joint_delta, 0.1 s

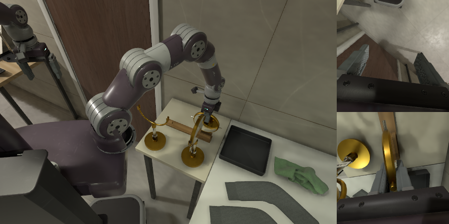R joints 60 48 19 84 -1 29 64, 280 -573 157, 0 0 -100, 83 -55 0, 18. L joints -19 -10 25 109 0 56 19, 338 92 419, 0 0 -100, 0 100 0, 94. Torso joints 843. Base. Camera -332 -322 891, 67 -7 -74, -10 -100 0

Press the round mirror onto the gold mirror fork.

R500479494509500520500482 L499500500500500500501500
